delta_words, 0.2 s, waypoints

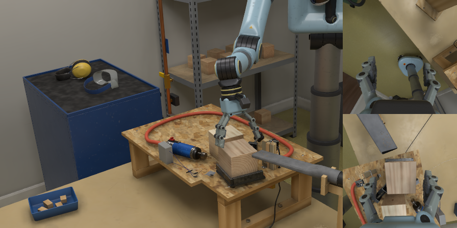R 153 683 1342, 9 97 -24, -94 0 -33, 104. L 673 662 1241, 0 100 0, -97 0 23, 104. Camera 808, -3 39 92, 100 8 0

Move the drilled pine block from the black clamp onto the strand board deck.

R left 2 down 26 away 3 tipaway 0 L right 0
